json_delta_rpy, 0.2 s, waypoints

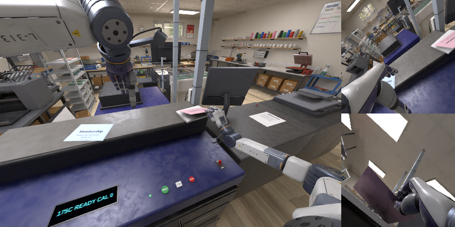R 648 -471 66, 98 1 -17, 17 12 98, 0, tips 15 40 124, 21 53 126, 4 50 124, -12 48 122, -28 49 109. L 520 -30 287, 0 0 -100, -100 0 0, 96, tips 15 12 123, 21 -106 124, 4 -106 125, -13 -107 122, -28 -104 102. Base. Head -20 32. Camera 134 -31 446, 80 -29 -53, -34 -94 0

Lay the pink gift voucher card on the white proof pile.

{"right": {"position": {"x": 0.7, "y": 0.7, "z": -3.5}, "rotation": {"roll": -0.1, "pitch": 0.3, "yaw": 0.3}, "thumb": {"thumb_x": -0.2, "thumb_y": 11.7, "thumb_z": -4.4}, "index": {"index_x": -0.3, "index_y": -8.4, "index_z": -3.6}, "middle": {"middle_x": 0.3, "middle_y": -4.4, "middle_z": -2.3}, "ring": {"ring_x": 0.3, "ring_y": -1.4, "ring_z": -0.6}, "little": {"little_x": 0.1, "little_y": 0.0, "little_z": 0.0}}, "left": {"position": {"x": 0.2, "y": 0.1, "z": -0.1}}, "head": {"pan": -0.2, "tilt": 0.0}}
